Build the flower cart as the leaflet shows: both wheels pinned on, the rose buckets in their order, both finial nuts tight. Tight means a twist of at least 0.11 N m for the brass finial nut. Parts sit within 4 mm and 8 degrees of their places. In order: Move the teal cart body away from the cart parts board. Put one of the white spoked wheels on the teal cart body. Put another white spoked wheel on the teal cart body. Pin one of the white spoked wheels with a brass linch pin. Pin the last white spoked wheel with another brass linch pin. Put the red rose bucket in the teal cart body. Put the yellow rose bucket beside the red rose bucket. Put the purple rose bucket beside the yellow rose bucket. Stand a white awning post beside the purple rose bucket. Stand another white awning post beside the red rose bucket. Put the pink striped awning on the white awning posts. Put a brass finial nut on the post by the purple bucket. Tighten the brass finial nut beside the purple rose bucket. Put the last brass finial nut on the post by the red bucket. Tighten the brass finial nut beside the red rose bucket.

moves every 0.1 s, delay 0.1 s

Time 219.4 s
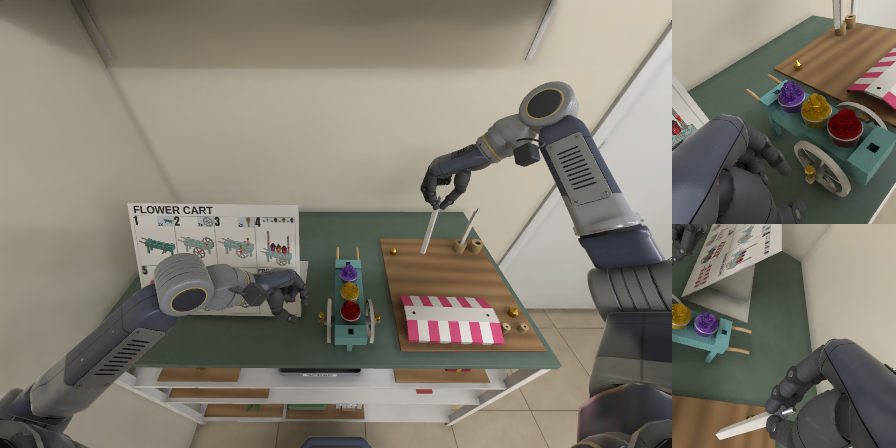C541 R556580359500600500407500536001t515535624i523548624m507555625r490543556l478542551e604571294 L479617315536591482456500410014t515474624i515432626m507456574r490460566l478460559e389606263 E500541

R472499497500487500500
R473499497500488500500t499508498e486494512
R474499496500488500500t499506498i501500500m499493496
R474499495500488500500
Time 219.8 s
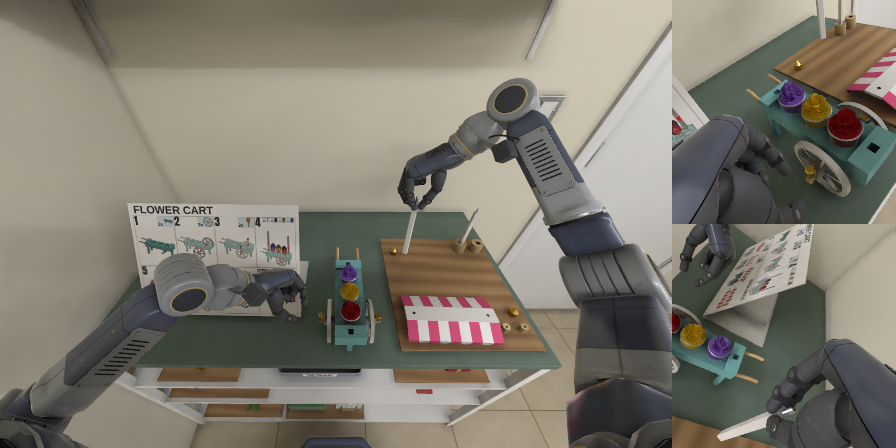C541 R543579358500600500402500517001t515535624i523549624m507555625r490543556l478542551e598570300 L479617315536591482456500410014t515474624i515432626m507456574r490460566l478460559e389606262 E500541

R473500494500487500500i500501500
R472500494501486500500m499494497
R472500494501486500500
R472501494501486500500
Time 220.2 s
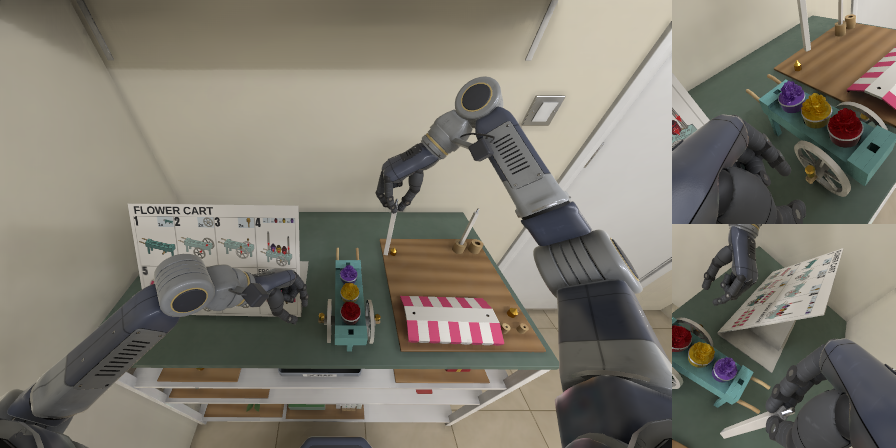C541 R531580356500600500400500497002t515534624i523550624m507554625r490543556l478542551e590569305 L479618315536591482456500410014t515474624i515432626m507456574r490460566l478460559e389606262 E500541

R473502494501487500500
R475501494501488500500t500508498i500499500e482495509
R477501495500489501500
R480502496500491501500
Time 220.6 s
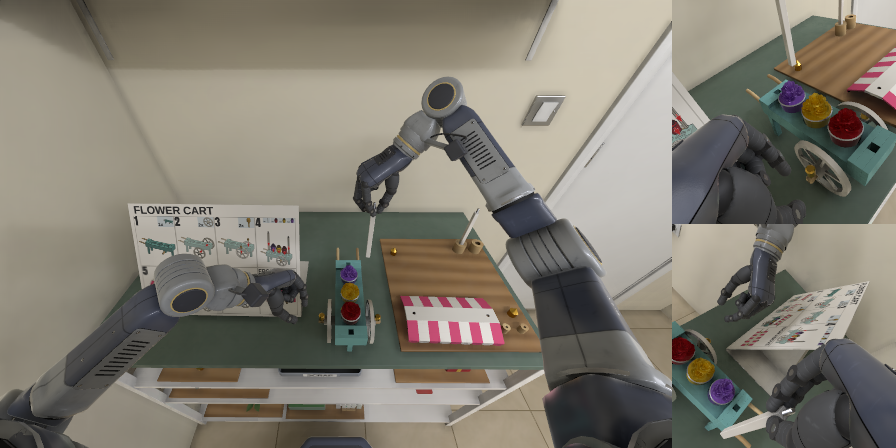C541 R521580354500600501402500479002t515535624i523550624m507554625r490543556l478542551e582568310 L479618315536591482456500410014t515474624i515432626m507456574r490460566l478460559e389606262 E500541

R483503496501493500500t499508498i500498500
R487502496501496500500
R490503497
R492505497
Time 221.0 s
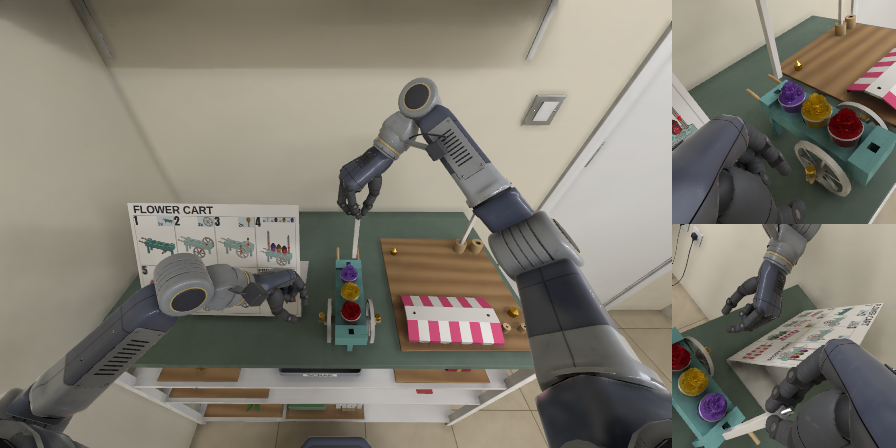C541 R511581353500600502406500466002t515535624i523549625m507555625r490543556l478542551e576567312 L479617315536591482456500410014t515474624i515432626m507456574r490460566l478460559e389606262 E500541

R494505497500500500500
R496505498
R497504498
R499503498
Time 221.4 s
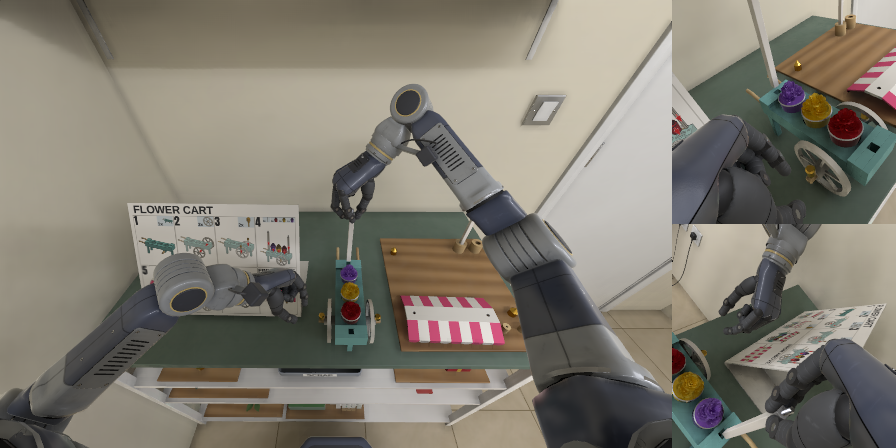C541 R508583353500600502406500466002t515535624i523549625m507555625r490543556l478542551e574569313 L479617315536591482456500410014t515474624i515432626m507456574r490460566l478460559e389606262 E500541

R500502498
hold
hold
hold
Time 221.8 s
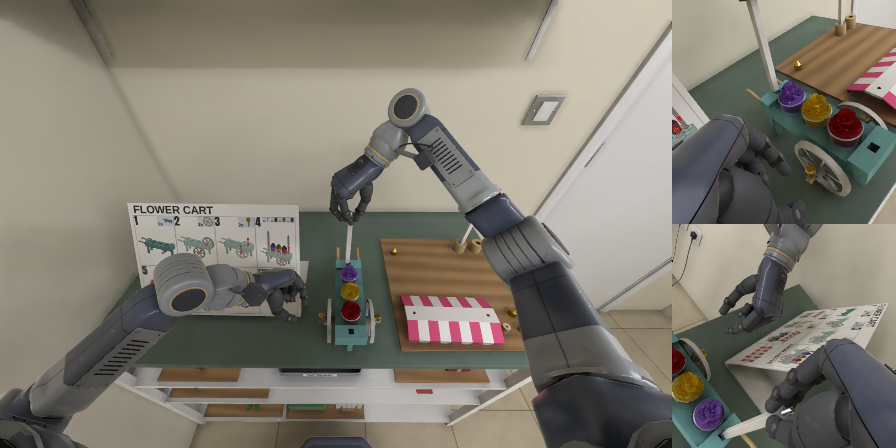C541 R508585352500600502406500466002t515535624i523549625m507555625r490543556l478542551e574570313 L479617315536591482456500410014t515474624i515432626m507456574r490460566l478460559e389606262 E500541

hold
hold
R502500499
hold
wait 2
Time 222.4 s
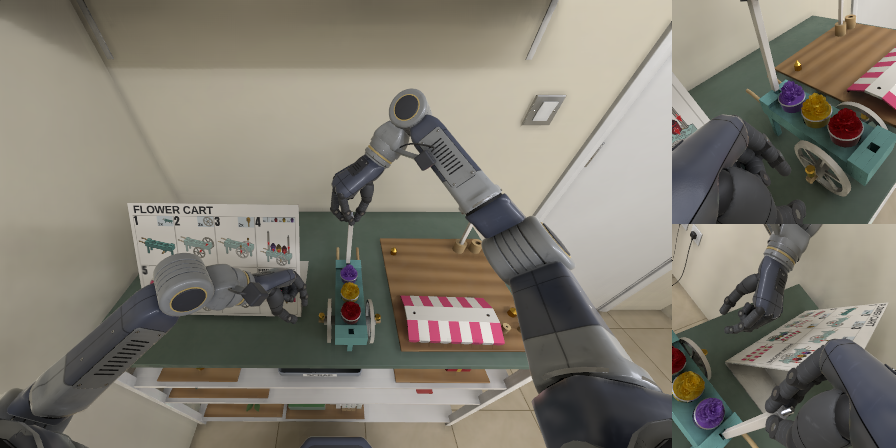C541 R508585352499600502406500466002t515535624i523549625m507555625r490543556l478542551e574570312 L479617315536591482456500410014t515474624i515432626m507456574r490460566l478460559e389606262 E500541

hold
R500500498
R501501498
R501501498500501500500
R501501498
R501502498500501500500
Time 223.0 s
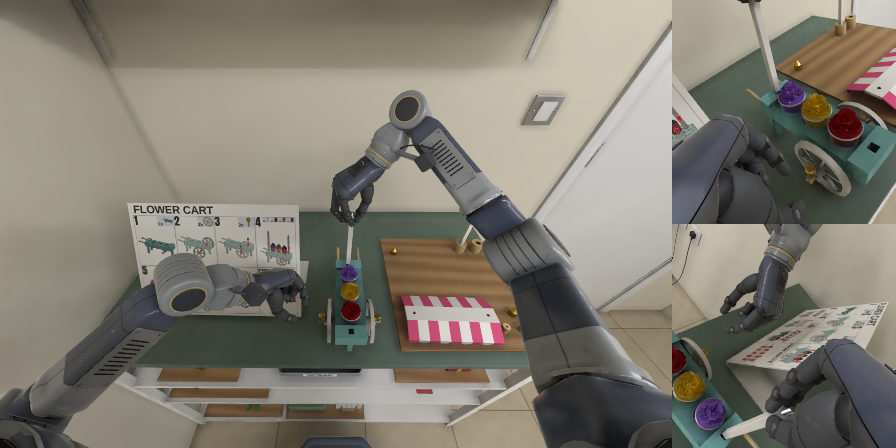C541 R508585352500600502406500467002t515535624i523549625m507555625r490543556l478542551e575570312 L479617315536591482456500410014t515474624i515432626m507456574r490460566l478460559e389606262 E500541

hold
hold
R501500499
hold
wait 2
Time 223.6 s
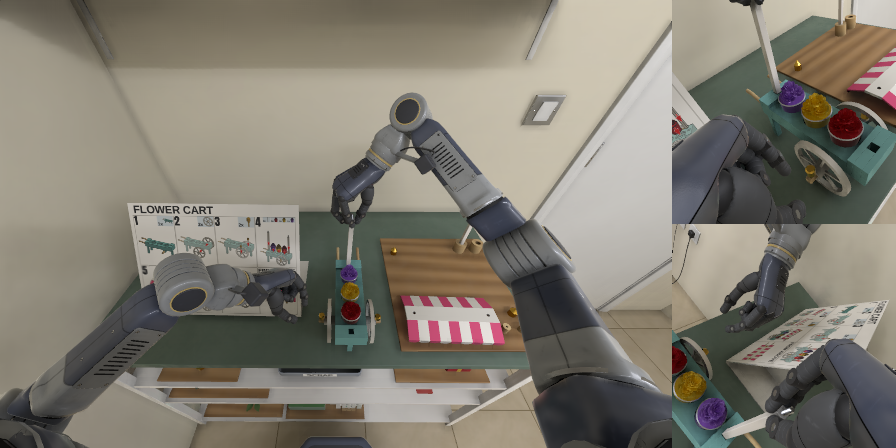C541 R508586352500600501405500468002t515535624i523549625m507555625r490543556l478542551e575571312 L479617315536591482456500410014t515474624i515432626m507456574r490460566l478460559e389606262 E500541

hold
R501500499
hold
R501501499
R500501499
R500501499m499495498
R500502499
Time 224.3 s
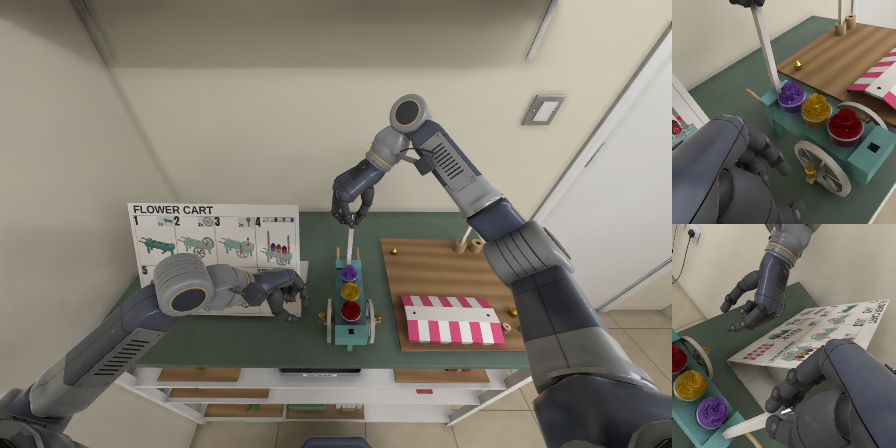C541 R508587352500600501405500468002t515535624i523549625m507555625r490543556l478542551e575571312 L479617315536591482456500410014t515474624i515432626m507456574r490460566l478460559e389606262 E500541

R501502499
hold
hold
hold
R500501500e502497499
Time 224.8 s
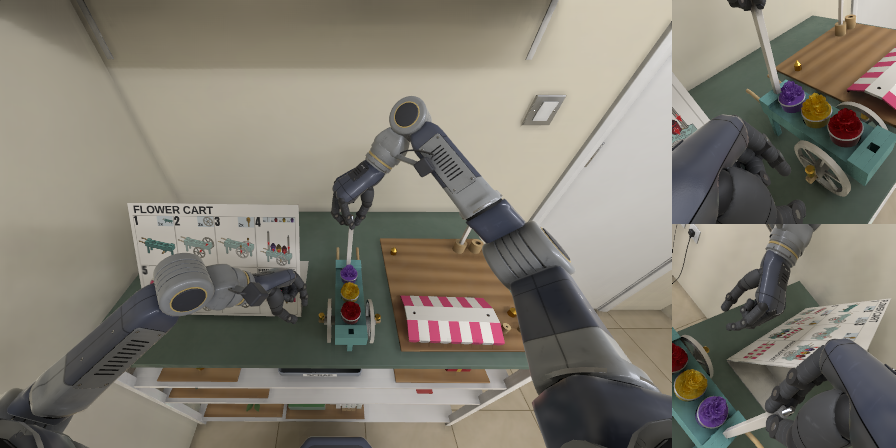C541 R508588352500600501405500468001t515535624i523549625m506555625r490543556l478542551e575572312 L479617315536591482456500410014t515474624i515432626m507456574r490460566l478460559e389606262 E500541

R500502501
R501503500
R500503500
R500503500
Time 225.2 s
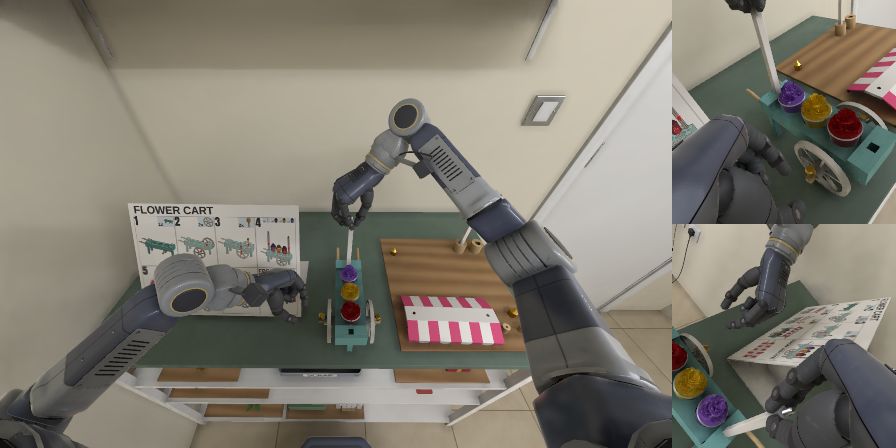C541 R508589353500600501405500468001t515535624i523549625m506555625r490543556l478542551e576572312 L479617315536591482456500410014t515474624i515432626m507456574r490460566l478460559e389606262 E500541

R500503499
R500504499
R501504499
R501503499
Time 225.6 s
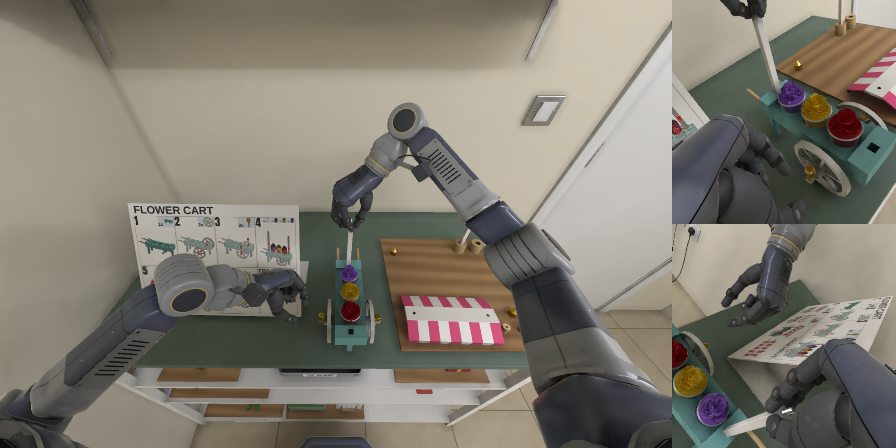C541 R508591353500600501405500468001t515535624i523549625m506555625r490543556l478542551e576573312 L479617315536591482456500410014t515474624i515432626m507456574r490460566l478460559e389606262 E500541

R501503499
R501503499
R501503499
R500502498t498507498i499498499
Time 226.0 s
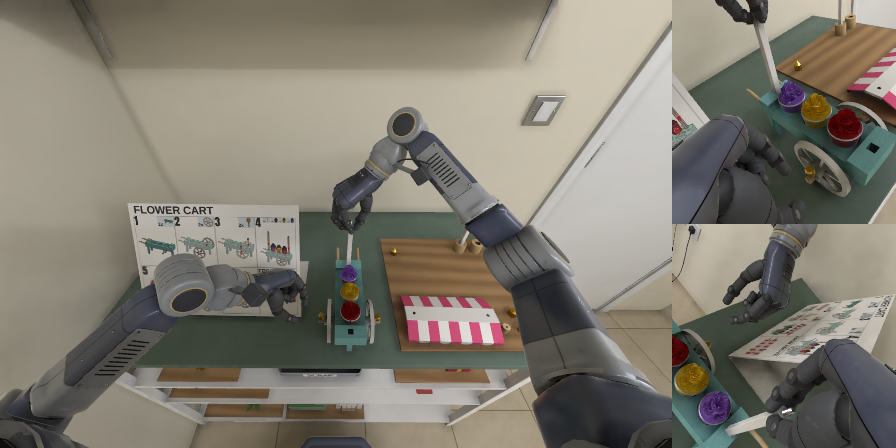C541 R508592353500600501405500468001t515535624i523549625m506555625r490543556l478542551e576574311 L479617315536591482456500410014t515474624i515432626m507456574r490460566l478460559e389606262 E500541

hold
hold
hold
R501501499
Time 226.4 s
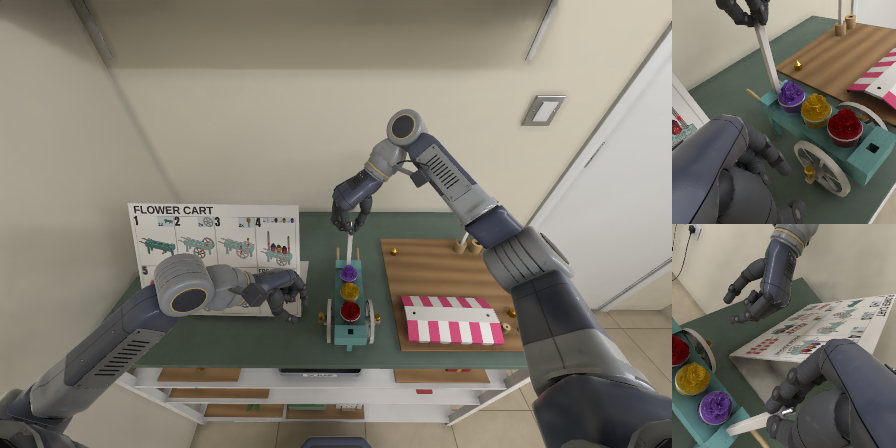C541 R508593353500600502405500468001t514535624i523548625m506555625r490543556l478542551e576574311 L479617315536591482456500410014t515474624i515432626m507456574r490460566l478460559e389606262 E500541

Rt499506498i500500499m500495498
R501502499
R500502499
hold
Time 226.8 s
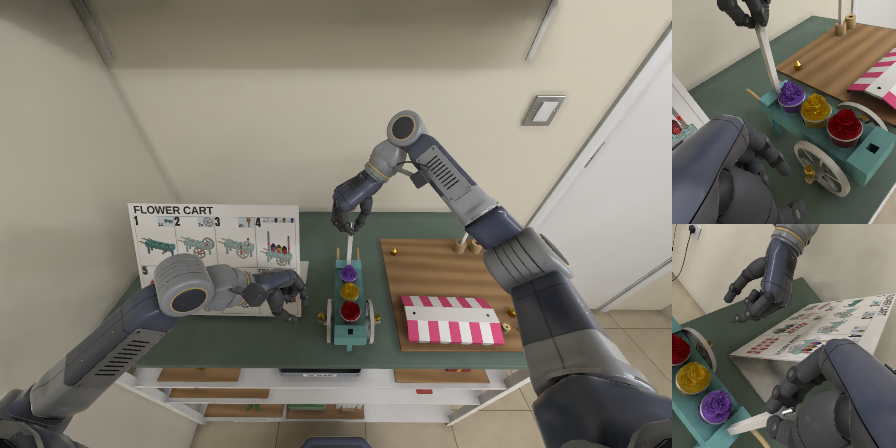C541 R508594353500600501405500468002t514535624i523549624m506555625r490543556l478542551e576575311 L479617315536591482456500410014t515474624i515432626m507456574r490460566l478460559e389606262 E500541

R500501499
R501501498
R501501498
hold
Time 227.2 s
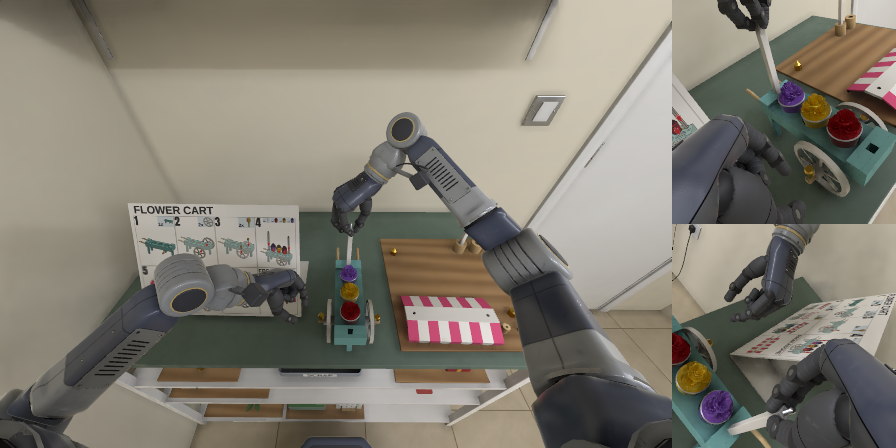C541 R508594353499600502405500468002t514535624i523549624m506555625r490543556l478542551e576575311 L479617315536591482456500410014t515474624i515432626m507456574r490460566l478460559e389606262 E500541

Rt499508497i500499500m500494497
Rt499510497i500498500m500493497
hold
R501501499t499509497
Rm499493497
hold
R500502499
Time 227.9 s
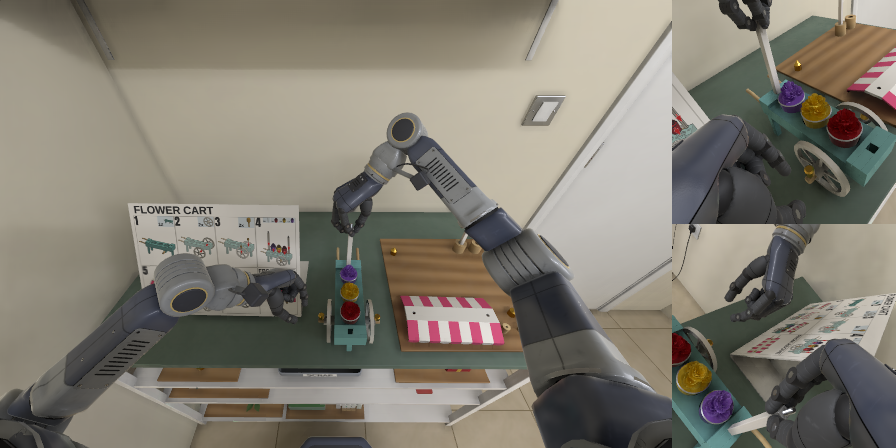C541 R508595353499600502405500468001t515535624i523548624m506555625r490543556l478542551e576575311 L479617315536591482456500410014t515474624i515432626m507456574r490460566l478460559e389606262 E500541

R500503499
hold
R501503499
hold
R501503499
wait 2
R501502499t500505499i499500500m500497499
R501501499t499500500i500501500m500499500
Rt500498500i500502500m500501500
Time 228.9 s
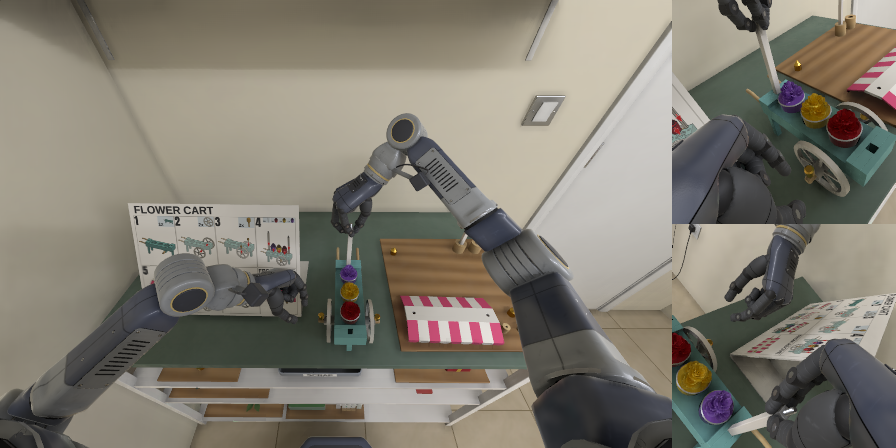C541 R508595353499600502405500468001t514535624i523548624m506555625r490543556l478542551e576575311 L479617315536591482456500410014t515474624i515432626m507456574r490460566l478460559e389606262 E500541

Rt500497500i501503500m500503500
Rt500497499i501504500m500504499
Rt500493500i501513501m500509500r500499502l500499501
Rt500493500i501515501m500509500r500498505l501498505
